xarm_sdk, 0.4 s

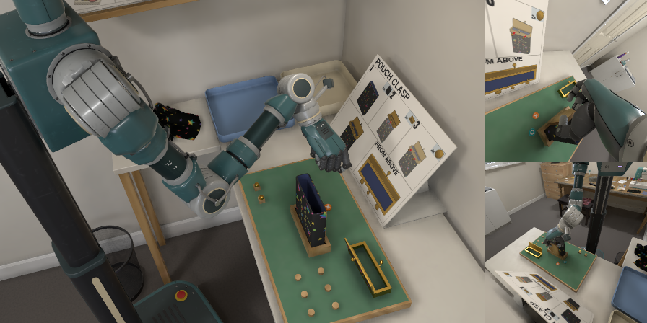R 512 -246 202, -6 -1 -100, 15 -99 0, 19, tips 17 23 107, 17 71 108, 7 44 74, -10 40 66, -21 39 60. Base. Camera -58 -823 1066, 34 61 -72, 82 -57 -9
arm.set_servo_cartesian([512.2, -245.7, 202.4, -179.8, 3.2, 8.8])
arm.set_gripper_position(170)
arm.move_thumb(17.0, 23.0, 106.8)
arm.move_index(17.1, 70.9, 108.0)
arm.move_middle(6.7, 43.6, 74.0)
arm.move_ring(-9.7, 40.4, 65.7)
arm.move_little(-21.5, 38.9, 59.5)
base.move(0.0, 0.0, 0.0)

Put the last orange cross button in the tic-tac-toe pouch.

arm.set_servo_cartesian([537.1, -244.7, 152.9, -180.1, 8.6, 3.3])
arm.set_gripper_position(168)
arm.move_thumb(17.0, 23.5, 106.8)
arm.move_index(17.1, 71.0, 107.9)
arm.move_middle(6.7, 43.4, 73.3)
arm.move_ring(-9.7, 40.3, 65.4)
arm.move_little(-21.3, 38.9, 59.7)
base.move(-0.1, -0.1, 0.0)
